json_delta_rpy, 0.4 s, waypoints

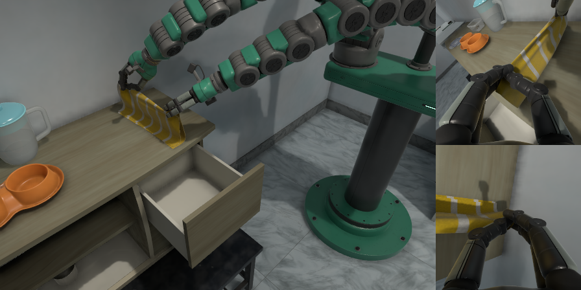R 834 -630 908, 34 -61 -72, 18 -71 68, 0, tips 0 0 144, 12 -1 146, -12 8 149. L 827 -409 908, 69 -55 -47, -72 -55 -42, 0, tips 0 1 145, 12 1 146, -12 -9 148. Camera 1279 233 1407, -55 -55 -64, -70 72 -2

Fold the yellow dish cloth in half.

{"right": {"position": {"x": -2.8, "y": 0.0, "z": -4.0}, "rotation": {"roll": 0.0, "pitch": 0.1, "yaw": 0.1}, "thumb": {"thumb_x": 0.0, "thumb_y": 11.2, "thumb_z": -6.1}, "index": {"index_x": 0.0, "index_y": -8.8, "index_z": -4.4}, "middle": {"middle_x": 0.0, "middle_y": -16.0, "middle_z": -8.0}}, "left": {"position": {"x": -2.8, "y": 0.0, "z": -4.0}, "rotation": {"roll": 0.1, "pitch": 0.0, "yaw": -0.6}, "thumb": {"thumb_x": 0.0, "thumb_y": -13.3, "thumb_z": -7.2}, "index": {"index_x": 0.0, "index_y": 9.6, "index_z": -4.9}, "middle": {"middle_x": 0.0, "middle_y": 14.4, "middle_z": -7.2}}}
